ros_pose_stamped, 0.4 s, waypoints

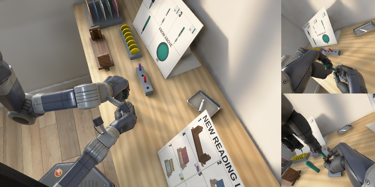R 403 271 848, -7 94 -34, 100 7 0, 2, tips 15 35 124, 16 59 125, 6 45 62, -10 43 56, -22 42 51. L 403 266 917, 4 10 -99, -53 -84 -10, 0, tips 16 -37 124, 24 -52 125, 7 -52 124, -10 -42 56, -22 -42 51. Base. Camera 484 -205 1666, -1 54 -84, 100 -7 -6
right_pose: {position: {x: 0.4026, y: 0.2712, z: 0.8484}, orientation: {x: -0.558, y: -0.600, z: -0.389, w: 0.420}}
right_gripper: {position: 0.0019}
right_thumb: {thumb_x: 0.0151, thumb_y: 0.0349, thumb_z: 0.1240}
right_index: {index_x: 0.0157, index_y: 0.0586, index_z: 0.1254}
right_middle: {middle_x: 0.0064, middle_y: 0.0450, middle_z: 0.0620}
right_ring: {ring_x: -0.0097, ring_y: 0.0430, ring_z: 0.0561}
right_little: {little_x: -0.0216, little_y: 0.0416, little_z: 0.0512}
left_pose: {position: {x: 0.4031, y: 0.2656, z: 0.9166}, orientation: {x: -0.960, y: 0.274, z: -0.006, w: 0.052}}
left_gripper: {position: 0.0000}
left_thumb: {thumb_x: 0.0157, thumb_y: -0.0373, thumb_z: 0.1242}
left_index: {index_x: 0.0240, index_y: -0.0523, index_z: 0.1253}
left_middle: {middle_x: 0.0067, middle_y: -0.0522, middle_z: 0.1243}
left_ring: {ring_x: -0.0098, ring_y: -0.0424, ring_z: 0.0559}
left_little: {little_x: -0.0219, little_y: -0.0418, little_z: 0.0511}
base: {forward: 0.0000, left: 0.0000, turn_left: 0.000}

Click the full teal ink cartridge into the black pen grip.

right_pose: {position: {x: 0.4035, y: 0.2688, z: 0.8484}, orientation: {x: -0.559, y: -0.599, z: -0.389, w: 0.420}}
right_gripper: {position: 0.0000}
right_thumb: {thumb_x: 0.0183, thumb_y: 0.0639, thumb_z: 0.1110}
right_index: {index_x: 0.0207, index_y: 0.0306, index_z: 0.1124}
right_middle: {middle_x: 0.0063, middle_y: 0.0451, middle_z: 0.0620}
right_ring: {ring_x: -0.0102, ring_y: 0.0428, ring_z: 0.0554}
right_little: {little_x: -0.0217, little_y: 0.0421, little_z: 0.0507}
left_pose: {position: {x: 0.4024, y: 0.2652, z: 0.9060}, orientation: {x: -0.960, y: 0.274, z: -0.002, w: 0.050}}
left_thumb: {thumb_x: 0.0158, thumb_y: -0.0474, thumb_z: 0.1222}
left_index: {index_x: 0.0225, index_y: -0.0487, index_z: 0.1242}
left_middle: {middle_x: 0.0058, middle_y: -0.0487, middle_z: 0.1236}
left_ring: {ring_x: -0.0099, ring_y: -0.0426, ring_z: 0.0556}
left_little: {little_x: -0.0213, little_y: -0.0410, little_z: 0.0519}
base: {forward: -0.0001, left: 0.0000, turn_left: 0.000}
